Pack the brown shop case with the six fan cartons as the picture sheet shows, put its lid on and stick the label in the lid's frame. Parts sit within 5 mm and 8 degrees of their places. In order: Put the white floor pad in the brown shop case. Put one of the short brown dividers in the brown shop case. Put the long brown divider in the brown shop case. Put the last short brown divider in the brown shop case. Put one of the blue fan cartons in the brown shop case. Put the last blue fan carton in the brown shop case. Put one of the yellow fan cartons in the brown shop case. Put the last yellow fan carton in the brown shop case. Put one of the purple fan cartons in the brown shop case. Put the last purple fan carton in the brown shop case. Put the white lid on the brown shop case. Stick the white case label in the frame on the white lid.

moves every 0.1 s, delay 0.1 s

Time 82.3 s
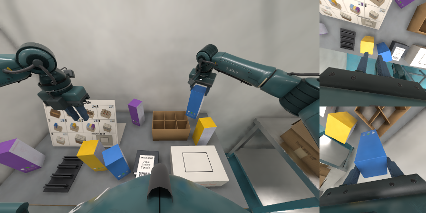C542 R556585372518595525420500559069e597542301 L429577317500600500600500500026e375534267 E500542

R450497485500525500500
R450498484500525500500
R449499484500525500500
R449499484500524500500e453486508
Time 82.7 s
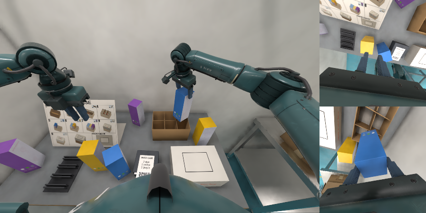C542 R535584366526595516447500584069e580540308 L429577317500600500600500500026e375534267 E500542

R449499484500524500500e453481504
R450498484501525500500e449483502
R450498484500525500500e446490498 L500500500
R457498487500521500500
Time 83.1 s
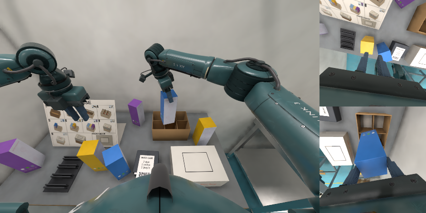C542 R513584359530595506480500598069e559535310 L429577317500600500600500500026e375534267 E500542

R470499491500515501500
R483500495500508501500
R494500498500503500500
hold
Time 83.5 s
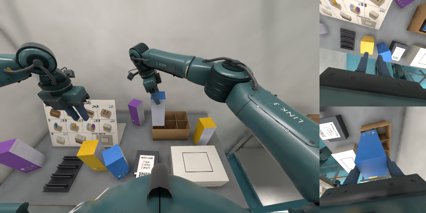C542 R502583356530595500499500600069e544534309 L429577317500600500600500500026e375534267 E500542

hold
hold
R502507498501501500500
R503514497
R503515498
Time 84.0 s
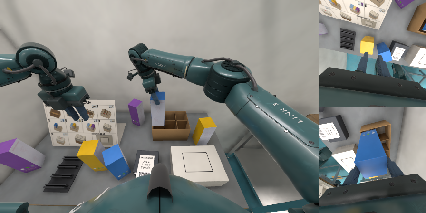C542 R502584356531595501500499600069e544535309 L429577317500600500600500500026e375534267 E500542

R501511499
R498507498
R497505497
R498509497
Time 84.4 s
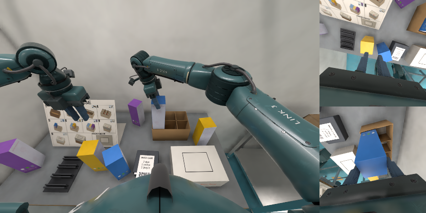C542 R503589355531595501500499600069e546537309 L429577317500600500600500500026e375534267 E500542

R499517499
R500530500
R500540501
R500545500
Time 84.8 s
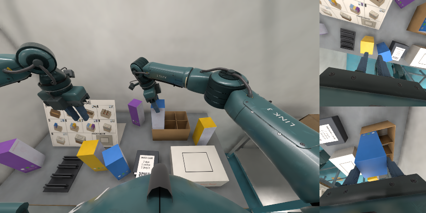C542 R502597354531595501500499600069e545541309 L429577317500600500600500500026e375534267 E500542

R500544501
R500535500
R500524500
R500512500
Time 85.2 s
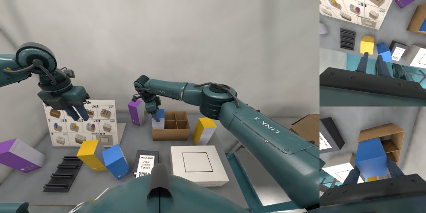C542 R502615354531595501500499600069e543550308 L429577317500600500600500500026e375534267 E500542

hold
hold
hold
R500500500500500500514
R500500500500500500513
